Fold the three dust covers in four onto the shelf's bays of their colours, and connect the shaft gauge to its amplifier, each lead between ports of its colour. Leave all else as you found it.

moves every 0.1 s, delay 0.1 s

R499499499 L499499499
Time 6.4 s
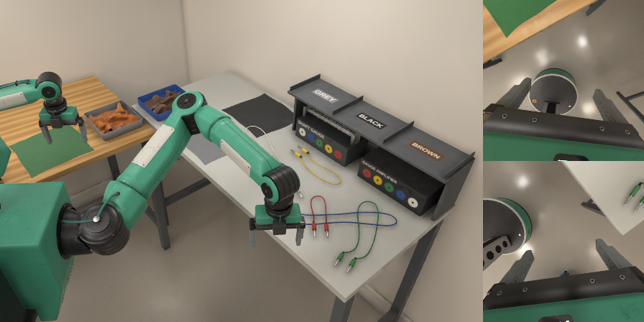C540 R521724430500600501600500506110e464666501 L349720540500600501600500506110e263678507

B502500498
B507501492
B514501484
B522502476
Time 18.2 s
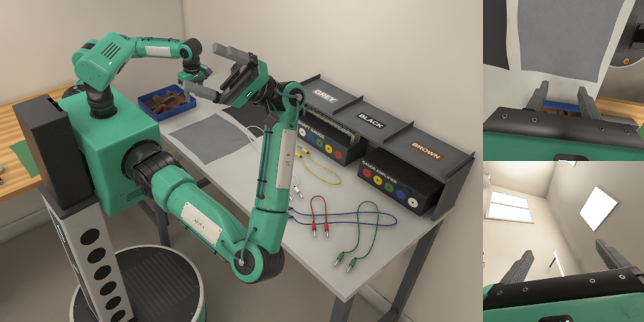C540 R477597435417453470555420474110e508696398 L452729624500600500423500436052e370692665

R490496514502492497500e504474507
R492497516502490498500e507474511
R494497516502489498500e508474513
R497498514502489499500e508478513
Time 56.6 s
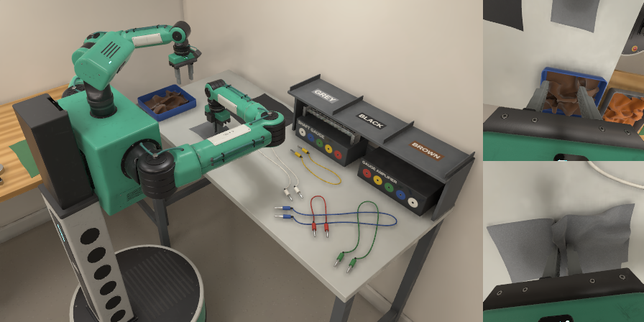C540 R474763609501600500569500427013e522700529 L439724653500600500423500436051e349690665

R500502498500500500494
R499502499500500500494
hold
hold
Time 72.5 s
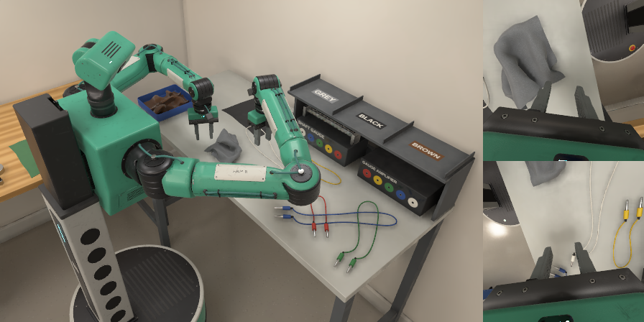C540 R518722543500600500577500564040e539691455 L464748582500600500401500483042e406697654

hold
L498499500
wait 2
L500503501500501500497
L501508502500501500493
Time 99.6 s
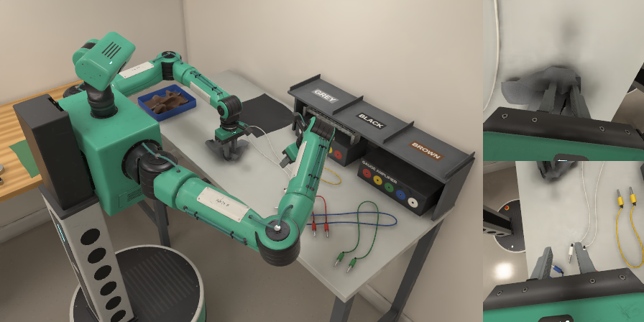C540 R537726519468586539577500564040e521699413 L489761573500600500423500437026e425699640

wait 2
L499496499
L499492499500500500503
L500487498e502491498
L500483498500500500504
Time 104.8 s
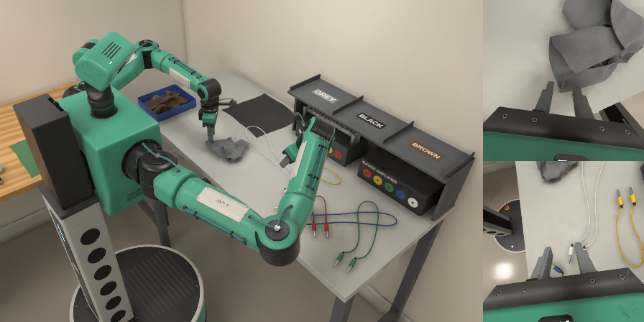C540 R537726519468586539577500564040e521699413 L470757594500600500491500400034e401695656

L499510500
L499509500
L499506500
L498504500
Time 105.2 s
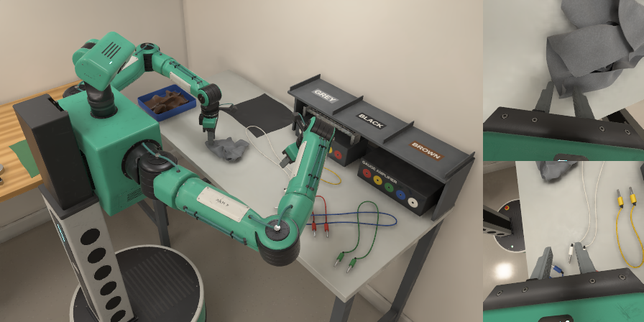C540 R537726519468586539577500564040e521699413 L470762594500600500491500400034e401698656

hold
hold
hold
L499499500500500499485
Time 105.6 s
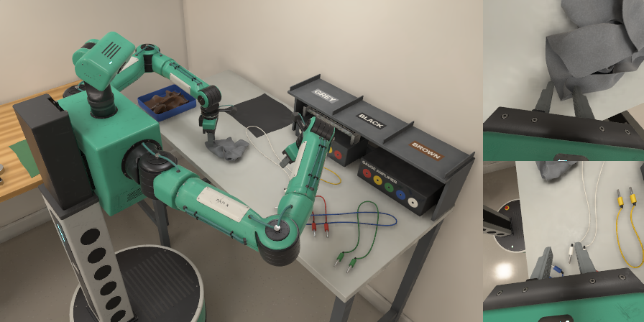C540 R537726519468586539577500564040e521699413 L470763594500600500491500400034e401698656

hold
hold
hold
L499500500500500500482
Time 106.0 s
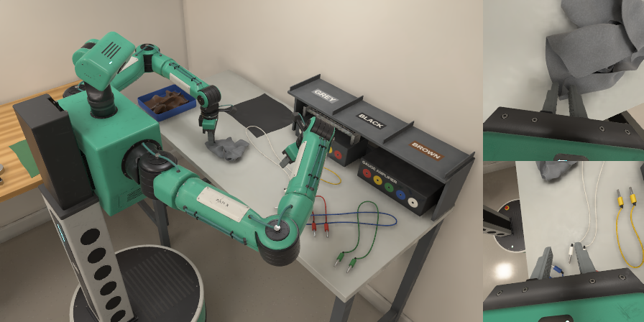C540 R537726519468586539577500564040e521699413 L470763594501600500491500400019e401698656

hold
hold
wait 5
L498494500
L496487500
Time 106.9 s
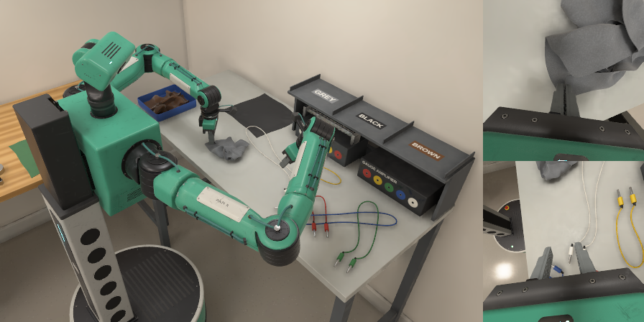C540 R537726519468586539577500564040e521699413 L470763594500600500491500400002e401698656

L494478501
L493472501e496483501
L494466501
L495464500
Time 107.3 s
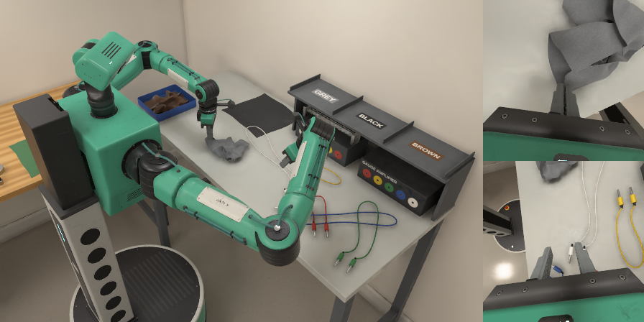C540 R537726519468586539577500564040e521699413 L468755594501600500491500400002e399694657

L497464499499500500500
L500464499
L502464499498500499500
L503464498
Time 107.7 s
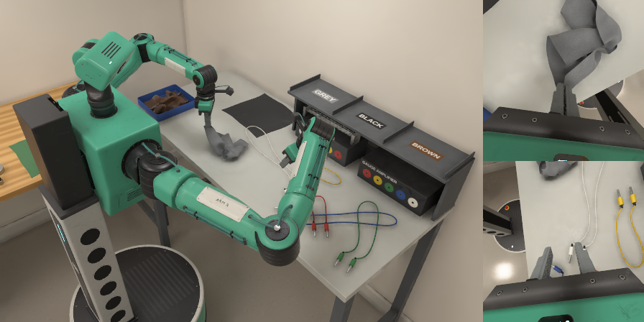C540 R537726519468586539577500564040e521699413 L467740594501600499491499400002e398686657

L502465498499500499500e500482497
L503464497499501498500e500480496
L503463497498501498500
L503463498498500499500
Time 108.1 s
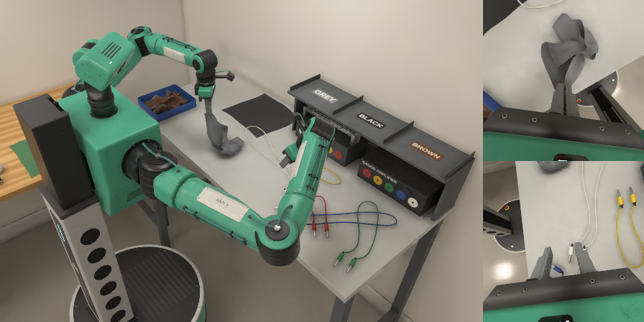C540 R537726519468586539577500564040e521699413 L469725593503600497490498400002e398679656

L503465498498500499500
L503463498
L503464497498500498500
L503464497498500498500
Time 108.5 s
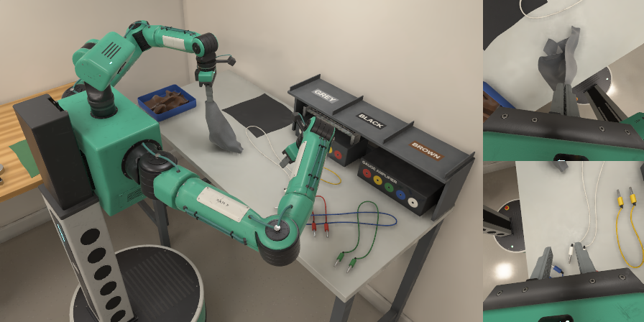C540 R537726519468586539577500564040e521699413 L471709592504600494490495401002e399672654

L503464498497500497500e500485495
L502463497496500497500e499484495
L502463497496500497500
L503464497496500497500
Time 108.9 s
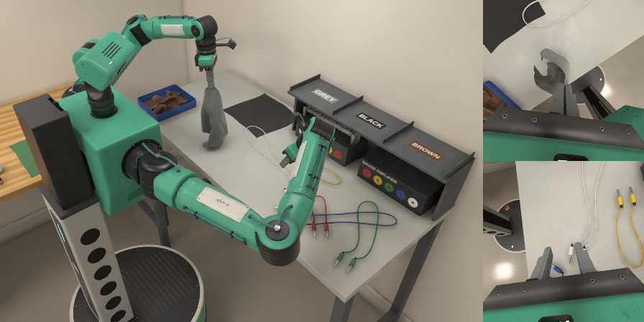C540 R537726519468586539577500564040e521699413 L473694591508599490490491401002e398666651

L503464497496500496500
L503464497496500496500
L502465497496500497500
L502467497496500497500
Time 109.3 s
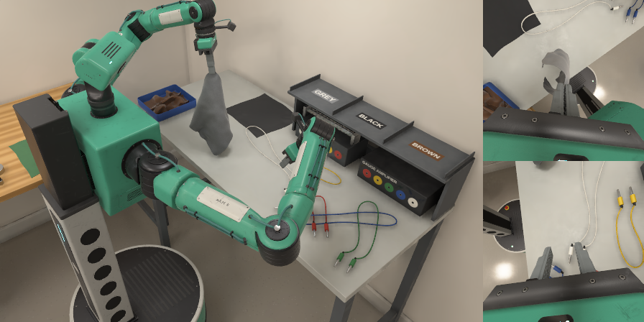C540 R537726519468586539577500564040e521699413 L475679590513598485489486402002e399661649

L502475497497500497500
L500484498498500498500e500493496
L499492500
hold
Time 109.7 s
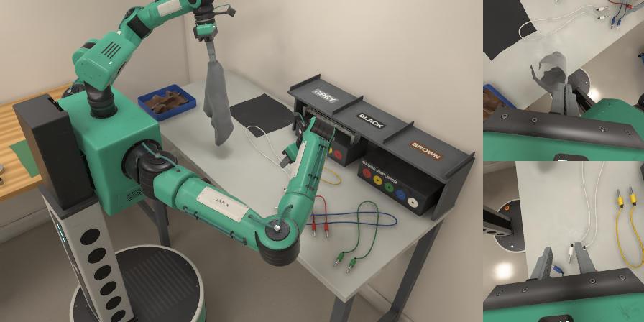C540 R537726519468586539577500564040e521699413 L476668588516597480489482402002e399657647

hold
hold
hold
hold
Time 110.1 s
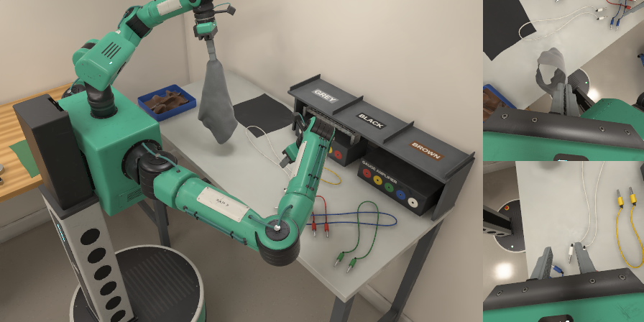C540 R537726519468586539577500564040e521699413 L476668589516597480489482402002e399656647

hold
R497499501 L498499500500502499500
R496499503501500501500 L498499500501505499500
R494499505503500502500 L498499500501509498500
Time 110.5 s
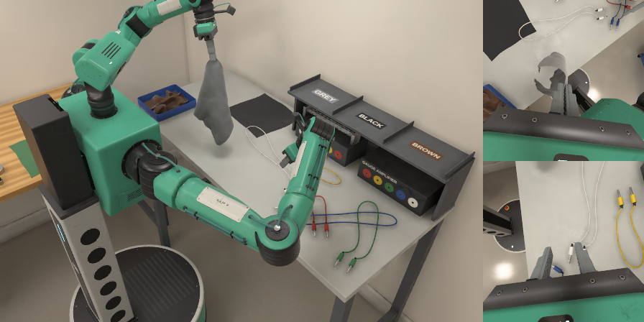C540 R537726519468586539577500564040e521699413 L476668589517597480488482402002e399657647

R493500507504500503500 L498499501502512497500
R492500508505500504500 L497499501502514497500
R491500508505500504503 L497498501503515497500
R491499508505501503500 L498498501503516497500
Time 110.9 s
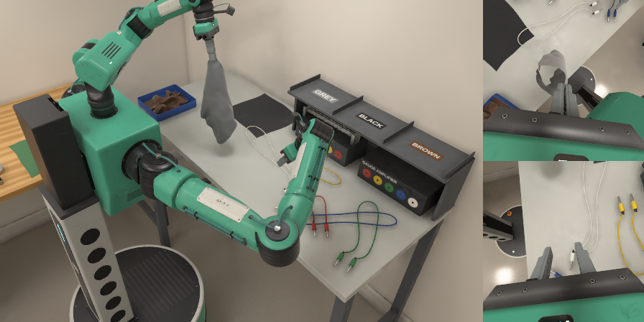C540 R535726522464583543577500564040e521699413 L476668589517597480472485405002e400658647

R491499508505501503500 L498499501503516497500e502503500
R492500508505500504500 L497499501502516497500e497497500
R492500509505500504500 L497498501502516496500e494493500
R491499509505500504500 L497498501502515496500
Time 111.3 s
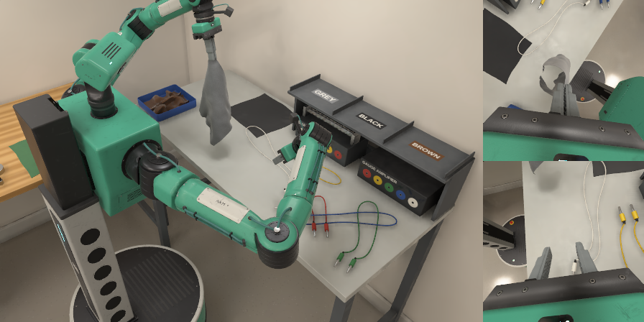C540 R531727525460577549577500563043e521700412 L476667589516597480450491414002e400659647

R491500508505500504500 L497498501503515496500
R492500508505500504500 L498499501503516497500
R492500508505500503500 L498499501503516497500
R491499508505500503500 L498499501502515497500e501502500
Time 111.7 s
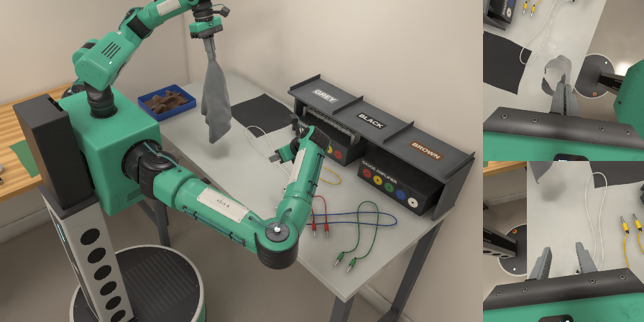C540 R528727529455571554577500563043e521701412 L475667590517597480431497428002e400659648

R491499508505500504500 L497498501502515496500e497498500
R491499508505500504500 L497498501503516496500
R492500508505500504500 L497499501503516497500e501501500
R492500508505500504500 L498499501503515497500e498497500
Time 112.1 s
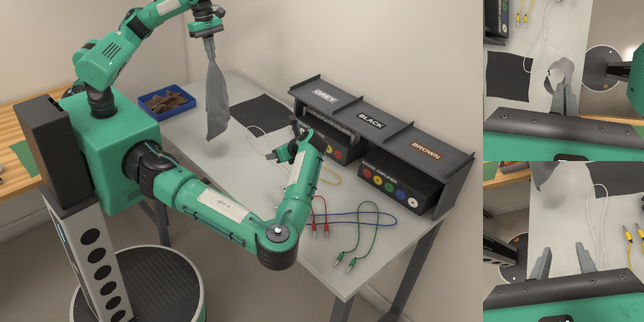C540 R525727532451564559577500564043e521702412 L475666590517597480416503445002e399659648

R492500508504500503503 L498498501502515497500e495494500
R491499508504501503500 L497498501502516496500
R491499508505501503500 L497499501503516496500
R492500508505500504500 L498499501503515497500e502503500
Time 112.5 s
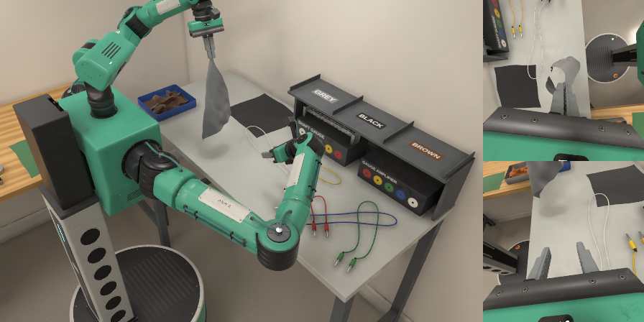C540 R522728536448558563577500563046e521702412 L475666590517597480406509466002e398657648

R493500508504500504500 L498499501503516497500
R492499507504500503500 L498499501502516497500e498498500
R491499507504500503500 L497499501502515496500e495494500
R491500507504500503500 L497498501503515496500
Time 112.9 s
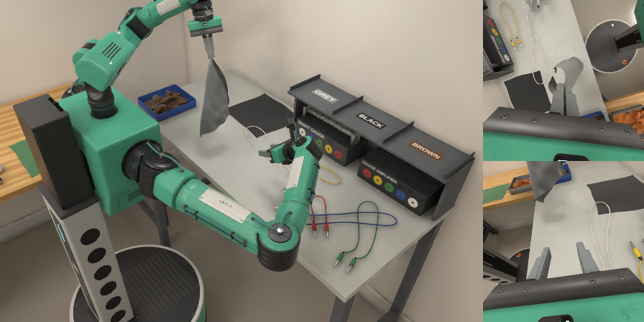C540 R519728539445551567577500563046e521704413 L475666591516597480402514489002e398658648

R492500508505500503500 L497498501503515496500
R493500508505500503500 L498499501502515497500e503504500
R493500508504500503500e503501504 L498499501502516497500
R492499507504500503500 L497498501503516497500
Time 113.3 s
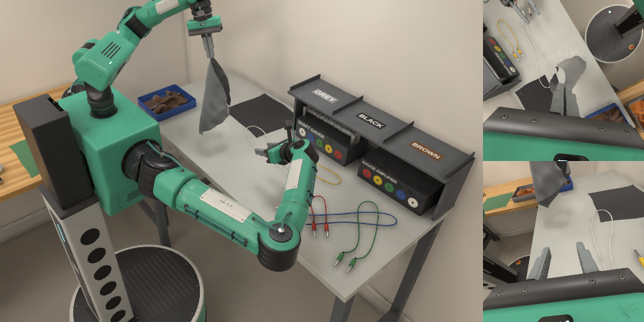C540 R516728542443543570577500564046e522705414 L474666591517597480403519511002e398658648

R491498507504500503500 L497498501503516496500e499499500
R492500507504500503500 L497499501503516496500e495494499
R492499508505500503500 L497499501502516497500
R492499508505500504500 L497498501502515497500
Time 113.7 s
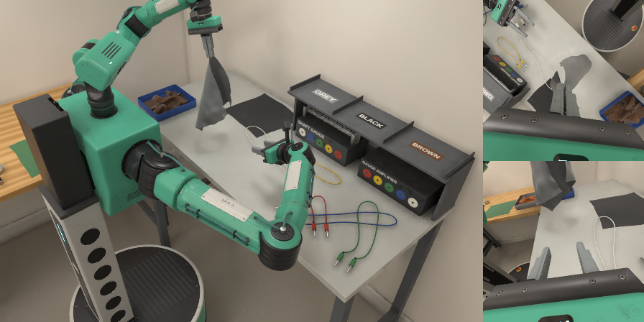C540 R513728545441536572577500564046e522706415 L474666592517597480409523535002e397657648

R492500508504501504500 L498499501502515497500e503504501
R492500507504501503500 L498499501503515496500
R492500507504500503500 L497499501503515496500e498498500
R493500507504500503500 L497499501503515497500e494493499
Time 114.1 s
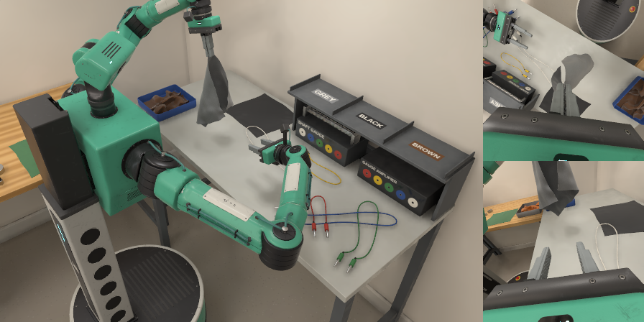C540 R510728548439528574577500563046e523707416 L473665592517597480420525555002e397658649

R493499506504500503500 L498498501502514497500
R494499504503500502500 L498498500501511498500
R496499504502500501500 L498499501501507498500
L498499501501503499500
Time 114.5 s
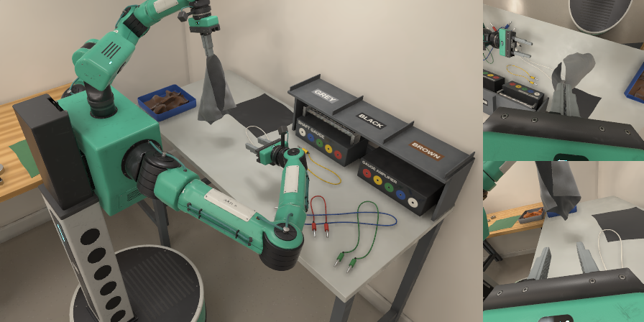C540 R508728551438522575577500564046e524710417 L473665592516597480434526570002e396657648

L498499500
hold
hold
hold
